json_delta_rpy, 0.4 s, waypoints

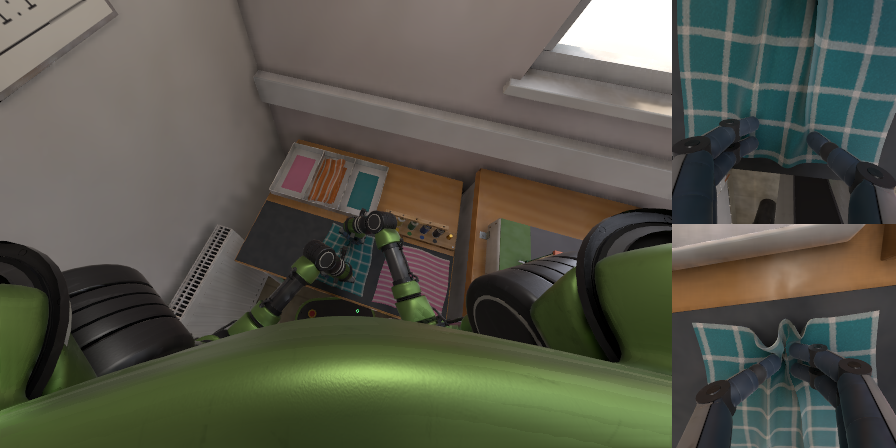R 406 -82 16, 3 7 -100, -39 -92 -7, 8, tips 0 -12 143, 12 14 145, -12 14 145. L 253 -16 19, 3 6 -100, -39 -92 -7, 50, tips 0 33 145, 12 -34 146, -12 -34 146. Base. Head -3 66. Camera 90 -4 877, 41 -2 -91, -5 -100 0

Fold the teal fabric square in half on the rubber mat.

{"right": {"position": {"x": 0.9, "y": 3.1, "z": -2.3}, "rotation": {"roll": -1.9, "pitch": 0.6, "yaw": 0.0}, "grip": 0.24, "thumb": {"thumb_x": 0.0, "thumb_y": -10.8, "thumb_z": 2.1}, "index": {"index_x": 0.0, "index_y": 9.9, "index_z": 2.5}, "middle": {"middle_x": 0.0, "middle_y": 11.8, "middle_z": 2.8}}, "left": {"position": {"x": 1.6, "y": 4.7, "z": -4.0}, "rotation": {"roll": -1.1, "pitch": 0.5, "yaw": 0.0}, "grip": 0.48, "thumb": {"thumb_x": 0.0, "thumb_y": 8.0, "thumb_z": 1.0}, "index": {"index_x": 0.0, "index_y": -2.5, "index_z": 0.8}, "middle": {"middle_x": 0.0, "middle_y": -2.3, "middle_z": 0.8}}, "base": {"forward": 0.2, "left": 0.5, "turn_left": 0.0}, "head": {"pan": -0.5, "tilt": -1.0}}
